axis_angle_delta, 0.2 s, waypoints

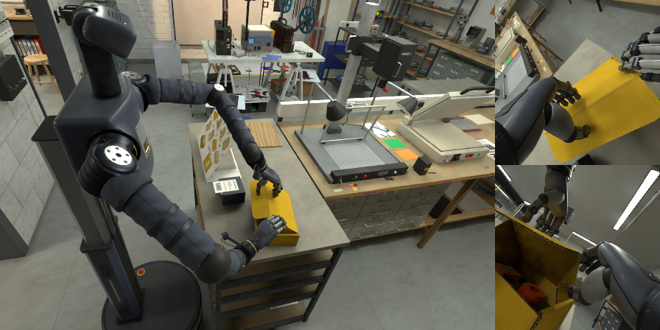R 573 -124 994, 76 45 -47, 40 25 88, 36, tips 15 22 124, 22 73 126, 4 73 125, -12 73 122, -27 75 110. L 565 13 1037, -11 2 -99, -98 14 11, 53, tips 15 -13 124, 21 -81 126, 4 -81 125, -13 -82 121, -28 -84 109. Base. Camera 261 -765 1860, 20 75 -63, 98 -20 8

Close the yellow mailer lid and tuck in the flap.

right position: 0.0 -0.2 0.1; rotation: -0.75 -0.10 0.65 0.1; gripper: 3.4; thumb: 0.0 0.0 0.0; index: 0.0 -0.3 0.0; middle: 0.0 0.0 0.0; ring: 0.0 0.0 0.0; little: 0.0 0.0 0.0
left position: -0.1 0.1 -0.5; rotation: -0.61 -0.72 -0.34 0.1; gripper: 5.4; thumb: 0.0 0.0 0.0; index: 0.0 0.0 0.0; ring: 0.0 0.0 0.0; little: 0.0 0.0 0.0
base: 0.0 0.0 0.0
